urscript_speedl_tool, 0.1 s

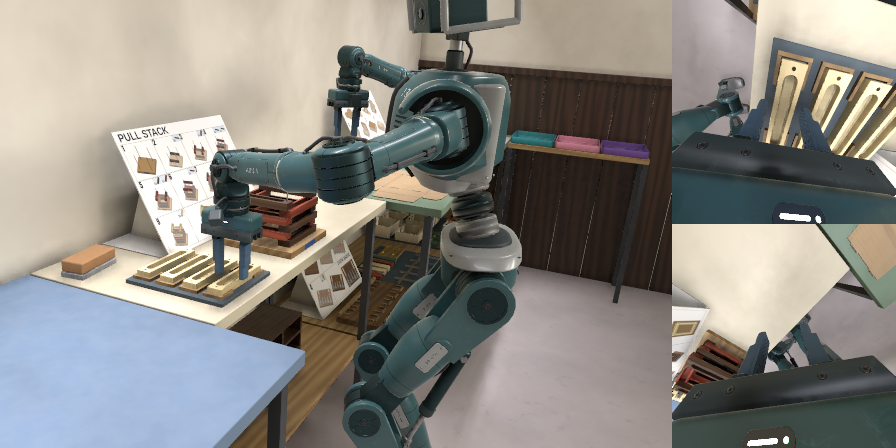R 45 260 1698, 0 100 1, 86 0 51, 45. L -178 450 1082, 0 100 0, -92 0 39, 45. Base. Camera 493, 2 30 95, 100 -6 0

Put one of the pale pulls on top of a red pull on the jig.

speedl(in_tool([0.000, 0.000, 0.000, 0.00, 0.00, 0.00]), a=5) # right
rq_move(151) # right
speedl(in_tool([0.001, 0.005, 0.030, 0.00, 0.00, 0.00]), a=5) # left
rq_move(151) # left
set_base([0.000, 0.000, 0.00])
